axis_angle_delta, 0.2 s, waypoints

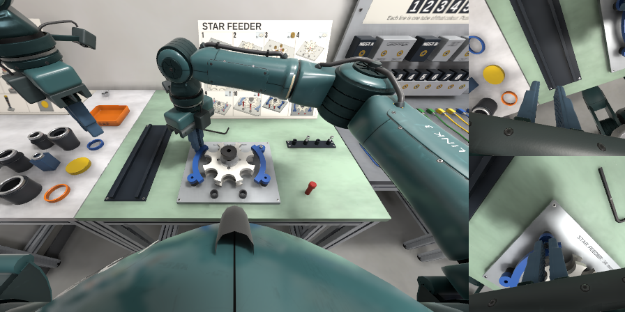R 434 101 54, 1 1 -100, 84 -55 0, 8. L 372 290 161, -1 -1 -100, -57 -82 1, 22. Base. Head 0 49. Camera 107 0 373, 66 0 -75, 0 -100 0

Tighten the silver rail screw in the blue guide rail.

right position: 0.2 0.1 0.0; rotation: 0.03 0.03 -1.00 16.5; gripper: 0.0
left position: -0.1 0.1 0.0; rotation: 0.64 -0.08 0.77 0.3
base: 0.0 0.0 0.0
head: -0.1 -0.1
